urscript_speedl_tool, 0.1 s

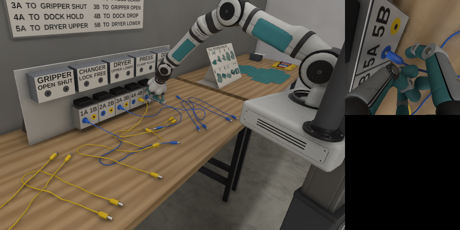R -71 527 1241, -28 86 44, 27 50 -82, 35, tips 0 28 99, 20 -6 146, 16 22 108, -12 17 147, 14 5 118. Base. Camera 593, 4 45 89, 100 -9 0

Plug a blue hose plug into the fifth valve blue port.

speedl(in_tool([0.007, 0.009, 0.000, 0.00, 0.00, 0.00]), a=5)
rq_move(200)
set_thumb([0.000, 0.000, 0.000])
set_index([0.000, 0.000, 0.000])
set_middle([0.000, 0.000, 0.000])
set_ring([0.000, 0.000, 0.000])
set_little([0.000, 0.000, 0.000])
set_base([0.000, 0.000, 0.00])
